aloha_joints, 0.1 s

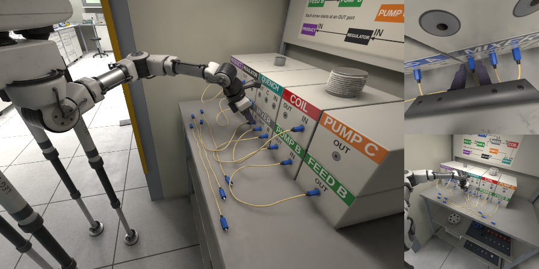R joints -80 99 91 93 -76 -65 -46, 800 354 69, 47 25 -85, 47 -88 0, 26. Torso joints 625. Base. Camera 787 -355 454, -22 80 -56, 97 26 0
[-1.400, 1.726, 1.583, 1.626, -1.334, -1.135, -0.803, 0.23, 0.625, 0.000, 0.000, 0.000]

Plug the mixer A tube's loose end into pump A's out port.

[-1.462, 1.788, 1.565, 1.740, -1.335, -1.191, -0.963, 0.26, 0.624, 0.000, 0.000, 0.000]
